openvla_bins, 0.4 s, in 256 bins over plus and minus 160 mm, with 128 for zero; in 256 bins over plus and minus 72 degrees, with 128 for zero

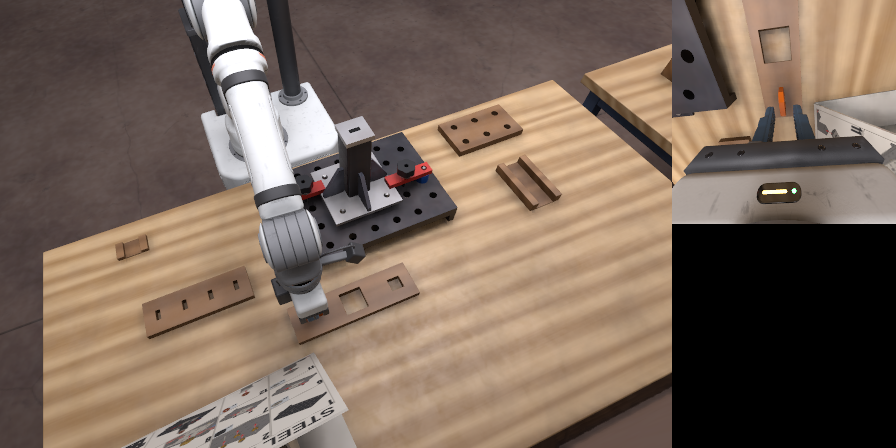R -47 144 708, 5 55 83, 36 77 -53, 26. Base. Camera 1522, -5 -55 -83

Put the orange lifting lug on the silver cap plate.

128 139 150 127 126 127 60 128 128 128
